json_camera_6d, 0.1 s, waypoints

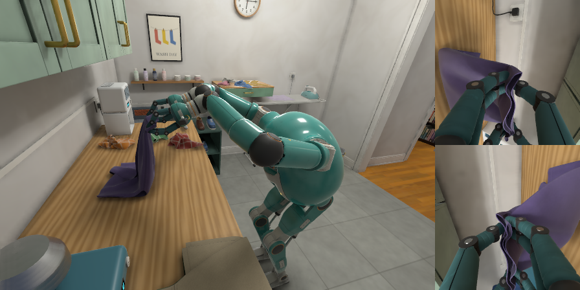R -273 -120 813, -91 42 -5, 34 80 50, 0, tips 0 -11 145, 12 4 147, -12 3 146. L -236 -62 711, -90 43 -4, -35 -79 -50, 0, tips 0 11 146, 12 -5 148, -12 -3 146. Base. Camera 1433, 3 -90 -44
{"right": {"position": [-0.273, -0.120, 0.813], "rotation": [-0.250, -0.435, 0.865, 0.339, 0.797, 0.499], "gripper": 0.000, "thumb": [0.000, -0.011, 0.145], "index": [0.012, 0.004, 0.147], "middle": [-0.012, 0.003, 0.146]}, "left": {"position": [-0.236, -0.062, 0.711], "rotation": [0.250, 0.435, -0.865, -0.353, -0.791, -0.500], "gripper": 0.000, "thumb": [0.000, 0.011, 0.146], "index": [0.012, -0.005, 0.148], "middle": [-0.012, -0.003, 0.146]}, "base": [0.000, 0.000, 0.000]}

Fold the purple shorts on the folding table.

{"right": {"position": [-0.215, -0.078, 0.845], "rotation": [-0.251, -0.439, 0.863, 0.412, 0.758, 0.505], "gripper": 0.000, "thumb": [0.000, 0.017, 0.129], "index": [0.012, -0.019, 0.135], "middle": [-0.012, -0.017, 0.134]}, "left": {"position": [-0.178, -0.020, 0.743], "rotation": [0.254, 0.438, -0.862, -0.424, -0.751, -0.506], "gripper": 0.000, "thumb": [0.000, -0.020, 0.128], "index": [0.012, 0.020, 0.134], "middle": [-0.012, 0.017, 0.135]}, "base": [0.000, 0.000, 0.000]}
